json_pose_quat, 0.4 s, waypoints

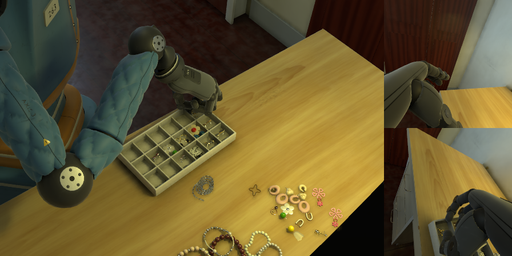R 478 -111 26, 0 0 -100, 100 9 0, 6, tips 17 30 108, 25 62 109, 6 44 75, -13 40 66. L 523 139 275, 57 -53 -63, -70 -72 -2, 96, tips 17 13 122, 29 -106 124, 6 -107 125, -18 -107 121. Camera 531 -858 866, -5 63 -77, 99 13 4
{"right": {"position": [0.478, -0.111, 0.026], "rotation": [0.002, -0.676, -0.737, 0.001], "gripper": 0.006, "thumb": [0.017, 0.030, 0.108], "index": [0.025, 0.062, 0.109], "middle": [0.006, 0.044, 0.075], "ring": [-0.013, 0.040, 0.066]}, "left": {"position": [0.523, 0.139, 0.275], "rotation": [0.154, 0.834, -0.344, 0.402], "gripper": 0.096, "thumb": [0.017, 0.013, 0.122], "index": [0.029, -0.106, 0.124], "middle": [0.006, -0.107, 0.125], "ring": [-0.018, -0.107, 0.121]}}

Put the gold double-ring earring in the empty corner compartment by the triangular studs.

{"right": {"position": [0.477, -0.116, 0.074], "rotation": [0.030, -0.675, -0.736, -0.043], "thumb": [0.017, 0.031, 0.108], "index": [0.026, 0.062, 0.109], "ring": [-0.013, 0.040, 0.067]}, "left": {"rotation": [0.153, 0.834, -0.344, 0.403]}}
